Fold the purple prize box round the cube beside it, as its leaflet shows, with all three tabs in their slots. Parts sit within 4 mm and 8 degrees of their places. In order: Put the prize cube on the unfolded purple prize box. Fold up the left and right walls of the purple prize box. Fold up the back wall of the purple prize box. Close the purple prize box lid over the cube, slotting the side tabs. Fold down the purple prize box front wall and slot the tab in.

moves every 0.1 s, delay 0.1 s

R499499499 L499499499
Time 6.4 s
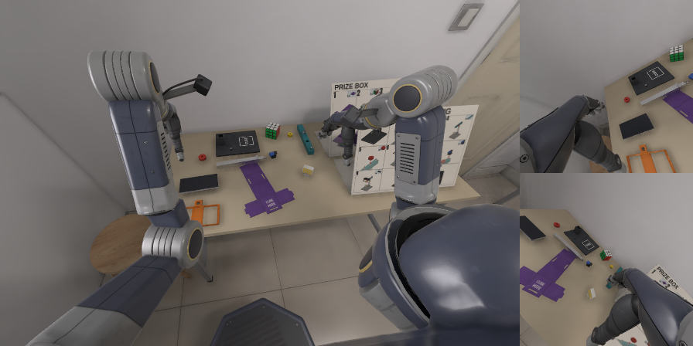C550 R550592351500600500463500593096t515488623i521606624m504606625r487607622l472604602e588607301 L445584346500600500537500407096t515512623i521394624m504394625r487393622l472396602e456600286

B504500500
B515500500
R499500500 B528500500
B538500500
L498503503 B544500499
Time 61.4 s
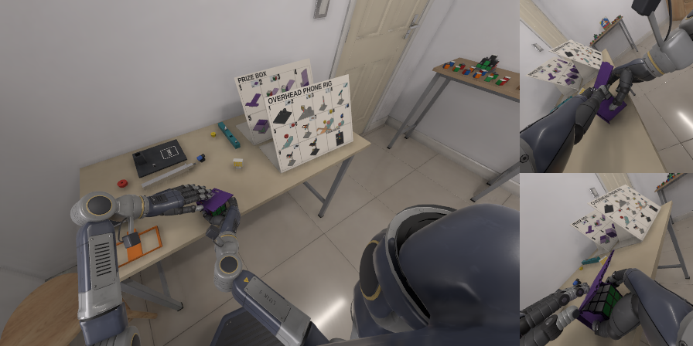C550 R460644335428531562565500576065t514509624i524589625m507589625r490542556l478542551e540634236 L439641323514598511424518437029t555396574i526357596m504347602r482355597l460377585e427633240

Li501502502
R500500499
Li501501503
Li501502503
Li500503503
Li500501502
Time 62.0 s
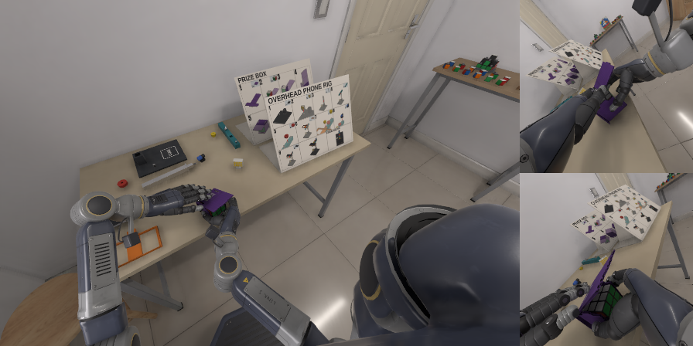C550 R460644335428531562565500576067t514508624i524590625m507590625r490542556l478542551e540634236 L439641323514598511424518437029t555396574i527357597m504347602r482355597l460377585e427633240

Li500502503
L501504498i500501502
L502508498
L502508498
Li500503503
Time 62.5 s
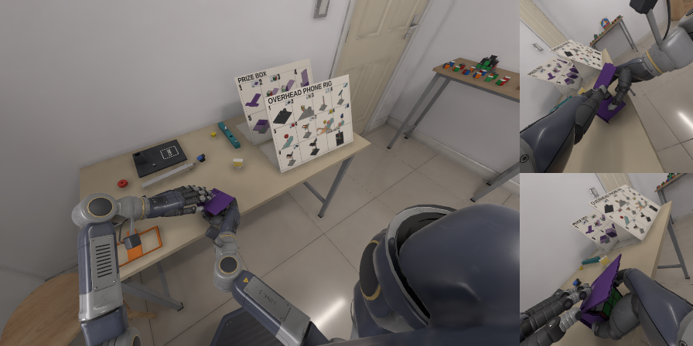C550 R460644335428531562565500576067t514508624i524590625m507590625r490542556l478542551e540634236 L439643323514598511424518437029t555396574i527356597m504347602r482355597l460377585e428634239

Ri500499500
Li501503503
Rt501500500m500496500r500498510l501497509 Li501502502
Rt501505500i500497500m500498500l501498508
Rt501510500i500495501m500496500r500499504l501499504 Li501503503
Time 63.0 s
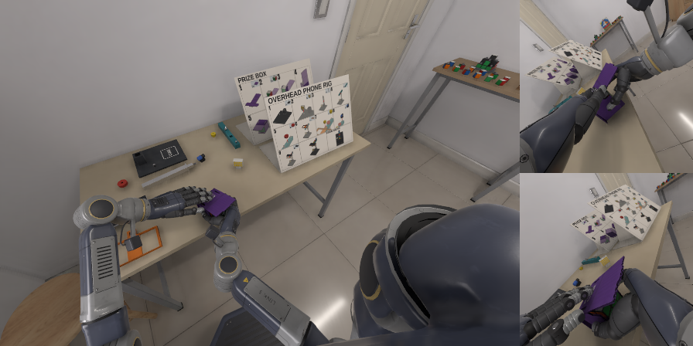C550 R460644335428531562565500576067t515508624i524590625m507589625r490541558l478540553e540634236 L439644323514598512424519437030t555396574i527355596m504347602r482355597l460377585e428634239

Rr500500497l501500497
Rt500509500i500495500m499495499r500500497l501500497 Li501504504
Rt500505500r500500497l500500498 L502502499
Rt500503500i500498500m500498500r500500497l500500498 L502503499
Rt500501500m500499500r500501498l500501498 Li501504505
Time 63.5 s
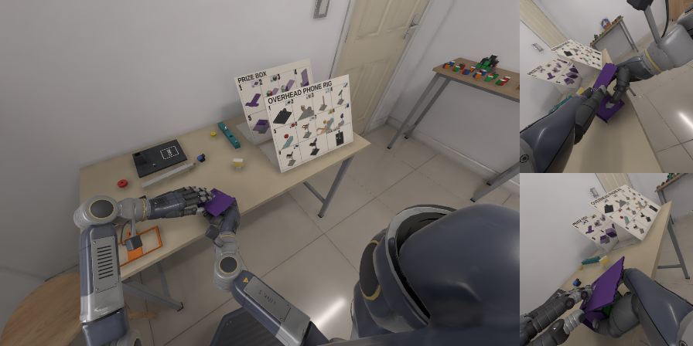C550 R460644335428531562565500576060t515513624i524587625m506587625r490540561l479539555e540634236 L439644323514598512425519437030t555396574i527355595m504347602r482355597l460377585e428634239

Ri500499500l500501499
Rt500500499m500499500r499501501l500501501
Ri500499500r499500502l500500502 Li501505506
Rt500499500r500500503l500499503
Rm500499500 Li501506507
Ri500499500m500499500r500500501l500500501 L501500500
